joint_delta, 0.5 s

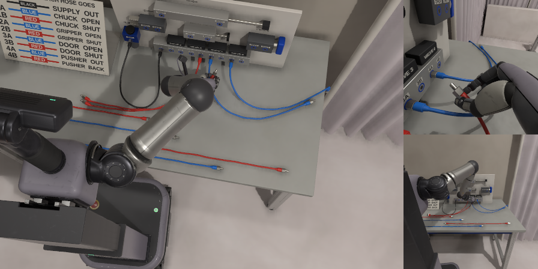R joints 124 45 11 114 43 72 26, 480 -381 878, 66 -19 -72, -28 -96 0, 3, tips 16 27 104, 13 49 105, 6 37 57, -8 35 50. Torso joints 780. Base. Camera -178 -425 2281, 30 4 -95, 9 -100 -2

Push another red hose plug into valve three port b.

R452504484391388356459497t499509498i501491497m500501497r500501497 B500500500
